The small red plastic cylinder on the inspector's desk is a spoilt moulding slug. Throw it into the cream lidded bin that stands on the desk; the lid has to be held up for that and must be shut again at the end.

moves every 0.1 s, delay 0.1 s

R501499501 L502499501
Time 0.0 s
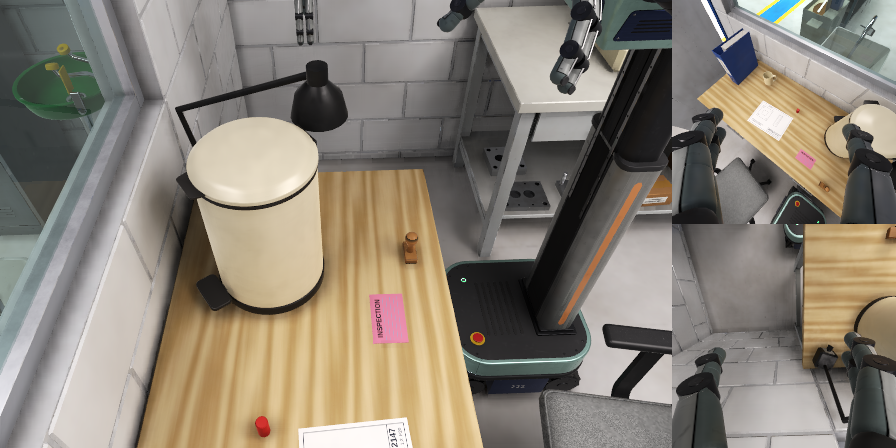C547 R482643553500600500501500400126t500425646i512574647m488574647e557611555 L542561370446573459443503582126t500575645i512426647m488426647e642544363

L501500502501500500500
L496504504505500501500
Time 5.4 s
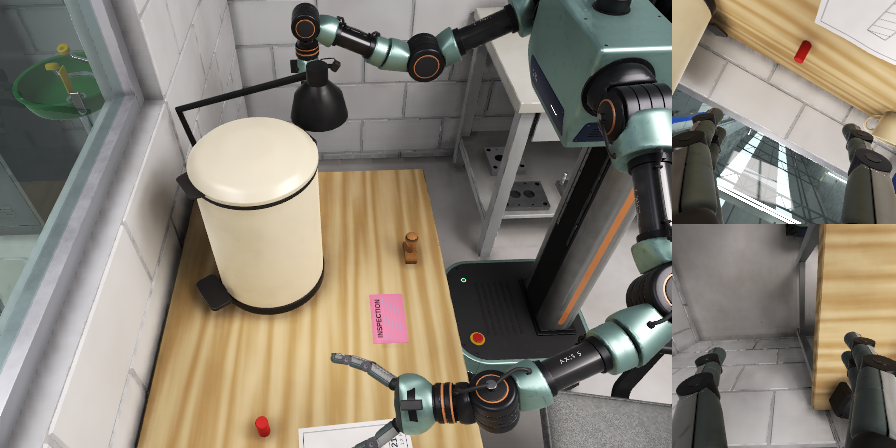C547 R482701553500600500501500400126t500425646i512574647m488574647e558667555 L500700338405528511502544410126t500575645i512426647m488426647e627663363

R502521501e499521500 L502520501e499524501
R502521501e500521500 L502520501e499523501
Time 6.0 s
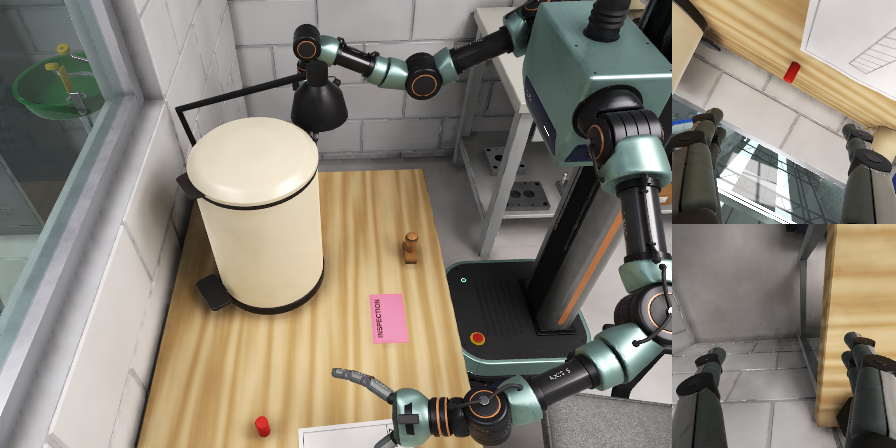C547 R482714553500600500501500400126t500425646i512574647m488574647e558681555 L500713339405528511502544410126t500575645i512426647m488426647e627676363

R501508501e499509500 L502507501e500511499
L502502501
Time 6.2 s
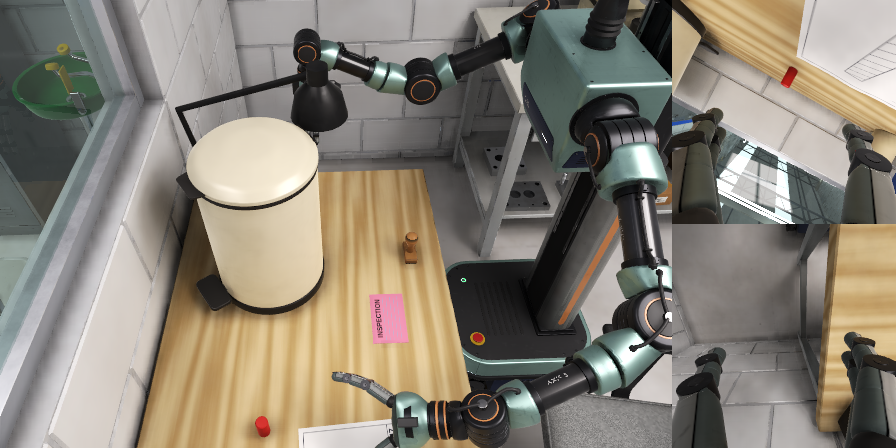C547 R482717553500600500501500400126t500425646i512574647m488574647e557685555 L500716339405528511502544410126t500575645i512426647m488426647e627679363

hold
hold
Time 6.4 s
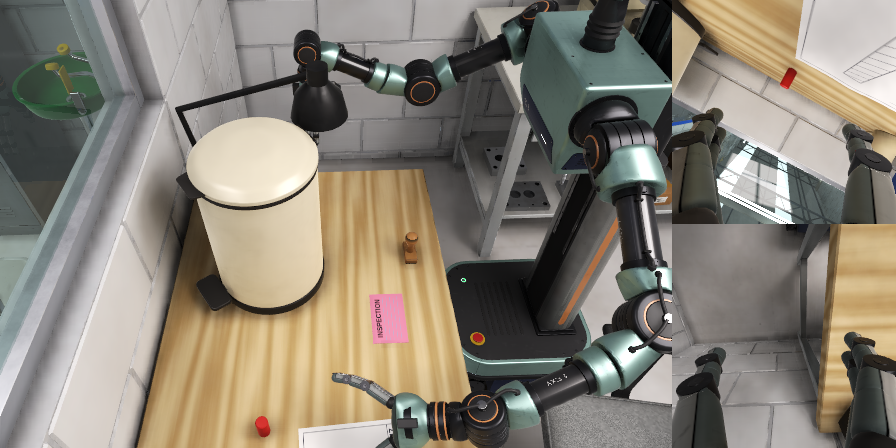C547 R482717553500600500501500400126t500425646i512574647m488574647e557686555 L500716339405528511502544410126t500575645i512426647m488426647e627680363

hold
L499500502505496501500t500494500i500506500m500506500
L496502502510491503500t500488500i500512500m500512500
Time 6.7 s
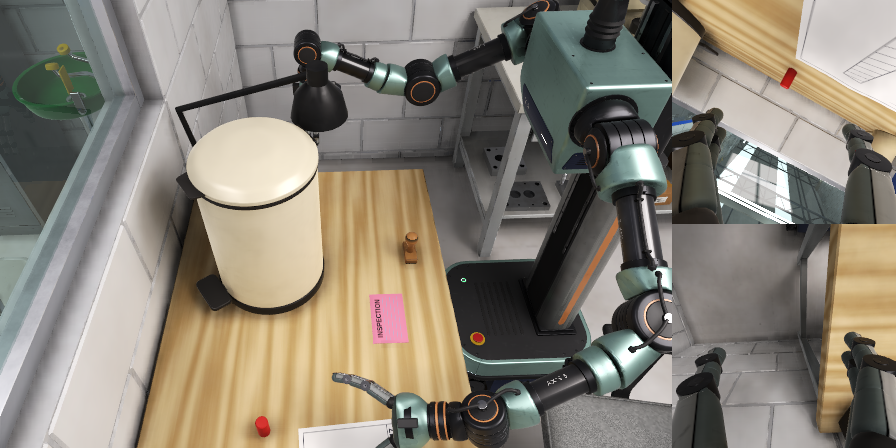C547 R482717553500600500501500400126t500425646i512574647m488574647e557686555 L500716339405528511502544410126t500575645i512426647m488426647e627681363

R501500501 L494502503513489504500t500488500i500512500m500512500
L495502504513489504500t500490500i500511500m500511500
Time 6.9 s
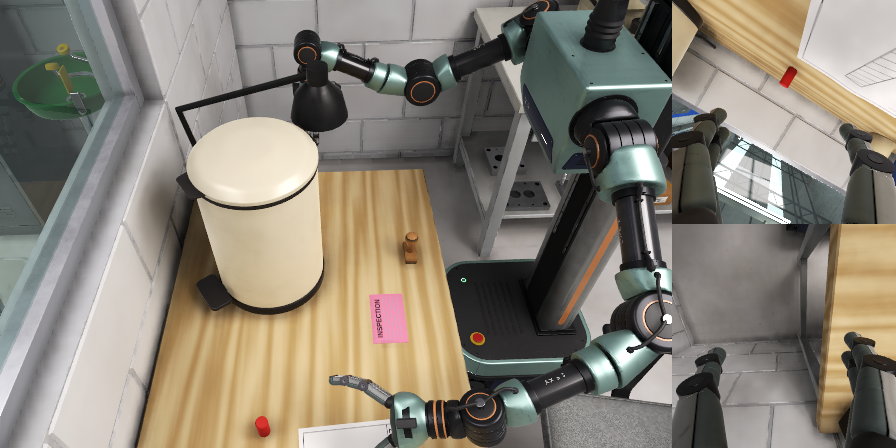C547 R482717553500600500501500400126t500425646i512574647m488574647e557686555 L499717339404526508507550414120t500569646i512432647m488432647e627682363

L495501503513489504500t500493500i500511500m500511500
L496502503514488504500t500495500i500511500m500511500
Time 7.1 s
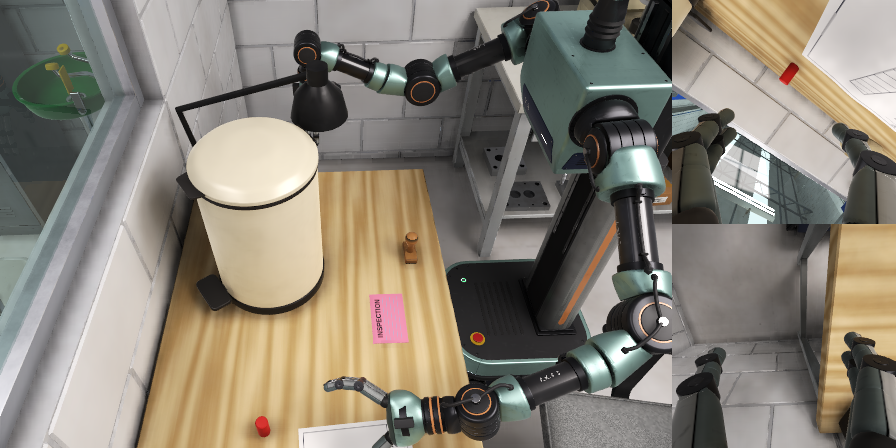C547 R482717553500600500501500400126t500425646i512574647m488574647e557686555 L497717339403523502512558419106t500562646i512439647m488439647e627684365

L496501503514489505500t500495500i500511500m500511500
L497500503514489505500t500494500i500511500m500511500
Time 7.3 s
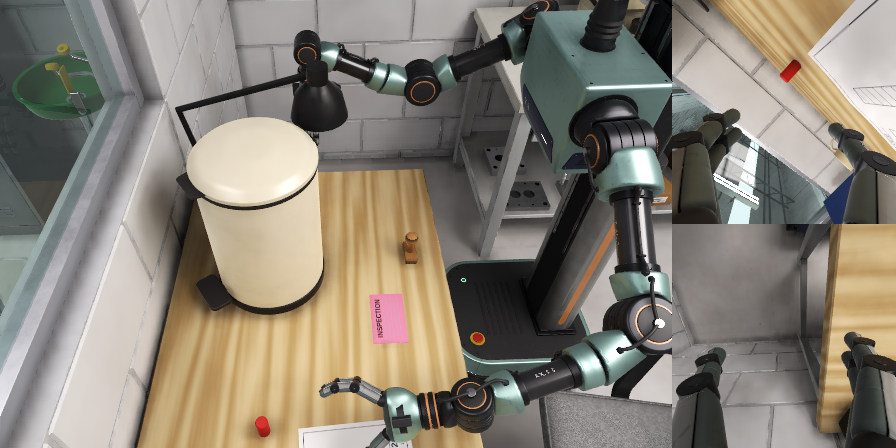C547 R482717553500600500501500400126t500425646i512574647m488574647e557686555 L496718339402521496517566427095t500558646i512446647m488446647e627687366

L498499503514489505500t500493500i500511500m500511500
L498499503513489505500t500492500i500511500m500511500
